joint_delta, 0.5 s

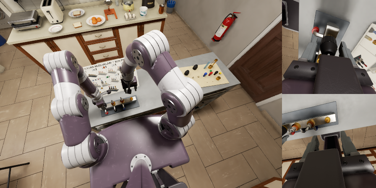R joints -24 18 35 99 0 29 23, 387 -46 1057, 0 0 -100, 1 -100 0, 60. L joints 0 61 -7 125 60 0 38, 386 189 925, 0 0 -100, 99 15 0, 60. Torso joints 858. Base. Camera 5 -17 1714, 45 -13 -89, -27 -96 0

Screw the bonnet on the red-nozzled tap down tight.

L500512474513501501500494 B500500500
